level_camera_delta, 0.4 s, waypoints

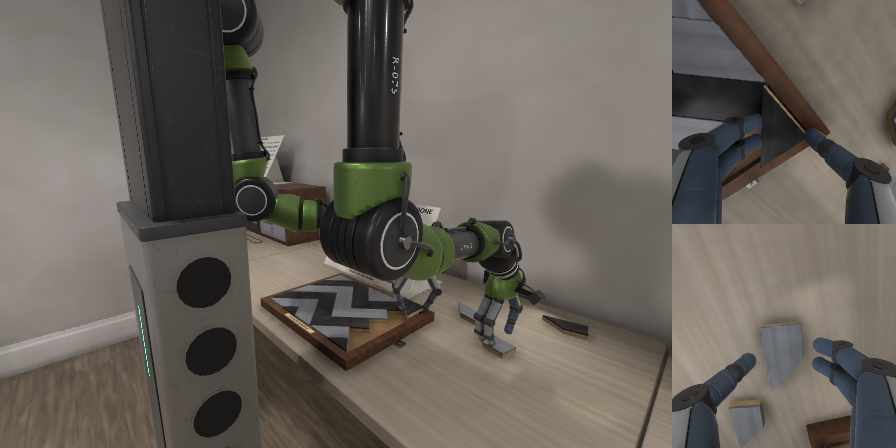R 359 392 640, -2 100 -2, -87 -3 -49, 60, tips 0 -39 145, 12 38 146, -12 38 147. L 203 390 773, -5 100 1, 99 5 -9, 43, tips 0 30 145, 12 -30 146, -12 -29 146. Base. Camera 1235, 0 21 98, 100 1 0

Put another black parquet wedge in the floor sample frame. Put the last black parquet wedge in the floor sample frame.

R500500500500500500499t500500500i500500500m500500500 L502503500500500500485t500492498i500505499m500507499 B500500500
